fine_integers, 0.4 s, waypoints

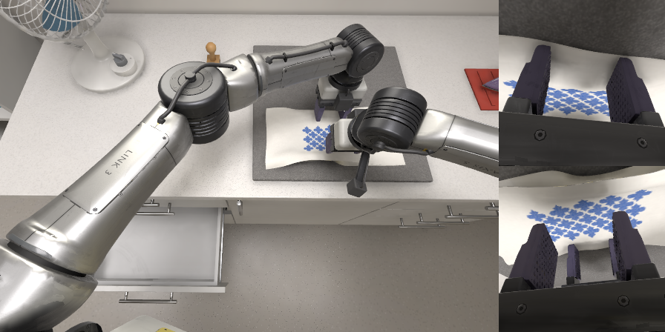R 501 -105 989, 24 8 -97, -31 95 0, 52. L 611 -68 938, -14 -5 -99, 33 -94 0, 52. Base. Camera 213 18 1458, 34 12 -93, 32 -95 0
50102,-10454,98861,-4563,28471,616,5171,61089,-6806,93783,30640,5215,-2310,5243,0,0,0

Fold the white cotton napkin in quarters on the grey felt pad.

50089,-10497,98861,-4553,28507,575,5171,61080,-6747,93598,30677,5165,-2306,4238,-5,12,-5
